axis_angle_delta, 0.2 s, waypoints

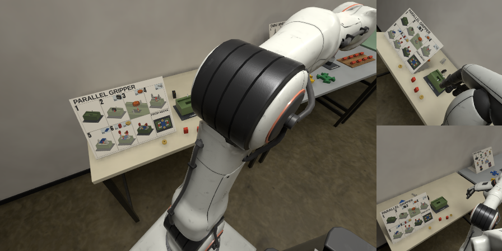R 149 -458 345, 0 0 -100, 100 0 0, 136, tips 21 -15 175, 30 148 177, 6 149 178, -18 150 173, -40 147 146. Base. Camera -8 96 756, 45 -50 -74, -74 -67 0

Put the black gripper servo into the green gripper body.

position: 0.0 0.0 0.0; index: -0.1 0.0 0.0; middle: 0.0 -0.2 0.0
